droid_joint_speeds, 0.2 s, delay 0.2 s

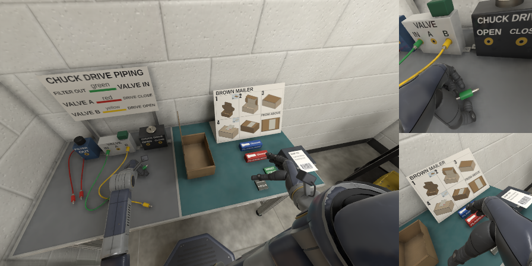R joints 79 -32 -3 144 55 -85 4, 312 -290 213, 64 47 -61, 60 -80 1, 96, tips 15 -12 123, 21 106 124, 4 106 125, -13 107 122, -28 104 102. L joints -16 2 16 93 -6 -52 44, 516 193 -4, 23 -33 -91, -82 -57 0, 15, tips 17 -26 106, 17 -68 108, 6 -43 74, -10 -40 66, -21 -39 60. Torso joints 618. Base. Camera 107 -16 675, 65 -14 -74, -20 -98 0

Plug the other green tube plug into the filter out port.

[0.00, 0.00, 0.00, 0.00, 0.00, 0.00, 0.00, 0.00, 0.000, 0.000, 0.000, 0.000, 0.000, 0.000, 0.000, 0.000, 0.000, 0.000, 0.000, 0.000, 0.000, 0.000, 0.000, 0.00, 0.00, 0.00, 0.00, 0.00, 0.00, 0.00, 0.92, 0.002, -0.026, -0.004, 0.000, 0.025, -0.001, 0.000, 0.000, 0.000, 0.000, 0.000, 0.000, 0.000, 0.000, 0.000, 0.000, 0.000, 0.000, 0.00]
